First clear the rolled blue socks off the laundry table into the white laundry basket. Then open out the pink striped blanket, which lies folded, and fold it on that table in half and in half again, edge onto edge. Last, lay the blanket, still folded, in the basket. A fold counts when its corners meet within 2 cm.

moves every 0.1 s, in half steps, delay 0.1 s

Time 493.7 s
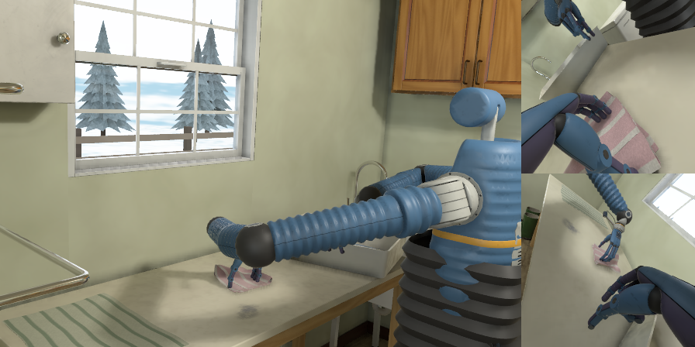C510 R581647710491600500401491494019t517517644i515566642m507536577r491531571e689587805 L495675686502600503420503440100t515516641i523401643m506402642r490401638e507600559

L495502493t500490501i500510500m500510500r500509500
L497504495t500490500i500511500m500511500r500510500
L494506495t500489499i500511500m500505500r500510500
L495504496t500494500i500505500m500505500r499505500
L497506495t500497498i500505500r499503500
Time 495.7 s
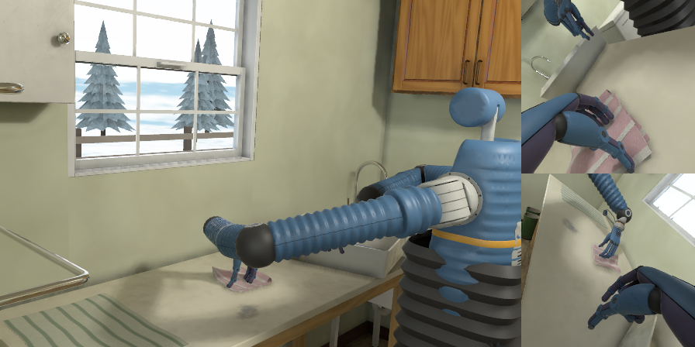C510 R580647709492600500401492494019t517517644i515566642m507536577r491531571e689587805 L491675683501600502420503440072t515504642i523416642m506417642r489417638e508600558

L503496500t500501500
Rt498499500i500501500m500498504 Lt500500499
Rt498493501i500509502m500499509r500500502 Lt500499500
Rt498479500i503524502m498509536r500499519 Lt500498500
Rt499468498i505537501m498539558r498524554 Li500501500
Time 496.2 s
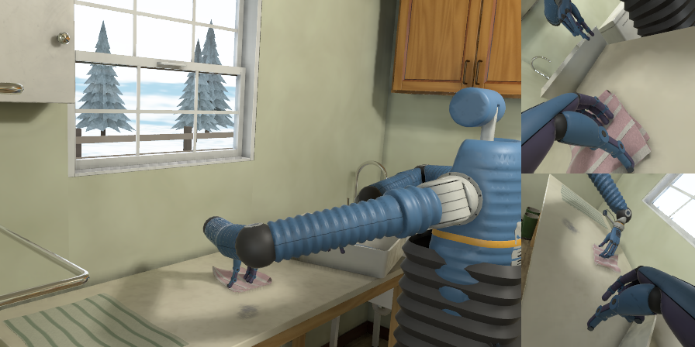C510 R581647710491600500401491494025t516514645i515571644m506534581r491531572e689587805 L491675683501600502420503440072t516503642i523415642m506417642r489417638e508600557

Rt500469496i507535498m498567554r496564563 Lt499498500
Rt500475494m498564528r498577544
Rt500485495i503508498m503538507r501549514 Li500501500
Rm502516499r502520499
Rm502506500r501510499 Li500502500
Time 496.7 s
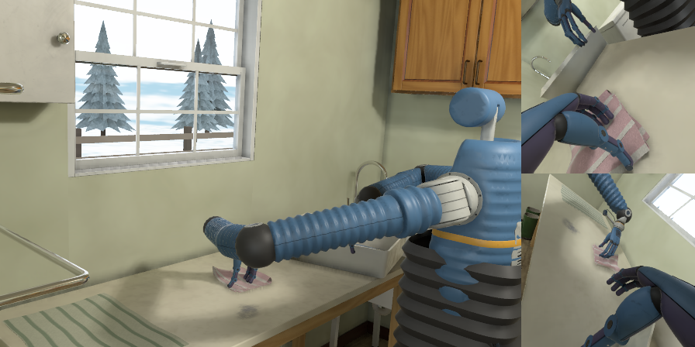C510 R581647710491600500401491494116t515475640i523611642m505607642r489602638e689587805 L492675683501600502420503440069t515500643i523416642m506417642r489417638e508600557

R496498499t500504501i500498500m501497500r500500499 L503492500
R474502493500494500500t500507502i500494500m500491500r500493500 L503472500
R447504488501490498500t500510502i500491500m500488500r500489500 L500454497
R419508483500486497500t499510501i500490500m500489500r500490500 L492448491
R401510480500482497500t499508503i500490500m500489500r500490500e409490474 L481452479
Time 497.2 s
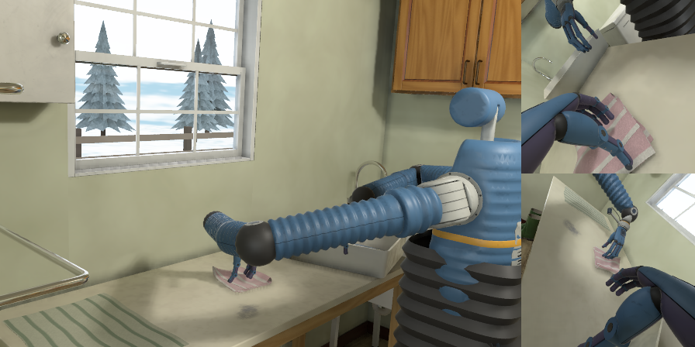C510 R573648708492600500401492490104t516482641i523603642m506600642r490599638e684587804 L491669683501600502420503440067t515500643i523418642m506417642r489417638e507598557

R394510479500480497500t500511500i500490500m500489500r500489500e404484470 L466458460501496498500
R392510478501480498500t500510500i500489500m500489500r500489500 L451464444503492497500
R393510476501480498500t500511499i500489500m500489500r500489500 L438468431504492495500e508484460
R393510476501480498500i500489500m500489500r500489500 L432466425504492495500i500499500e509484463
R393510476501480498500i500489500m500489500r500495500 L429466423502492494500e510486464
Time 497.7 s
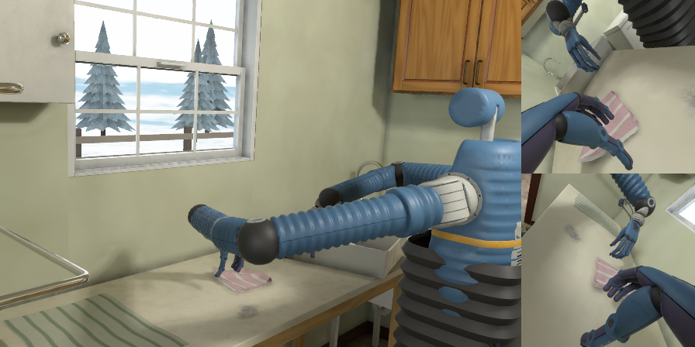C510 R544652702497600499404496472075t514494645i523586642m506582642r490582638e659584796 L479660670504600505423506436067t515500643i523418642m506417642r489417638e509594548

R399516473500480497500t501506499i500489500m500495500r500495500 L431470421502492494500e510488467
R404518470500482497500t500506501i500495500m500496500r500496500 L431468421504492495500
R413520467501484498500t500505501i500495500 L432466425503492497500
R421524460502488501500 L437470429501492496500
R425528459502488501500t500504500e424524435 L446472437501494496500
